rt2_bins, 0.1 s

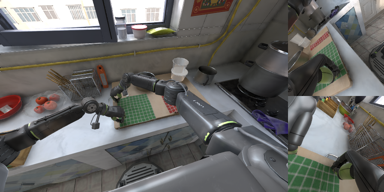R 587 50 48, 0 0 -100, 23 97 0, 0, tips 15 48 122, 23 51 125, 5 49 124, -10 43 56, -22 42 51. L 414 50 47, 0 0 -100, -4 100 0, 0, tips 15 -47 123, 20 -53 125, 6 -49 124, -10 -43 56, -22 -42 51. Base. Head -15 48. Camera 101 -19 605, 64 -17 -74, -26 -97 0

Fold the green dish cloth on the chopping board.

0 129 120 130 129 128 132 255 127 114 133 129 137 131 128 137 131 128 127 130 128 127 130 128 120 129 128 128 127 255 127 142 133 129 119 130 129 119 131 128 129 130 128 128 130 128 128 128 128 128
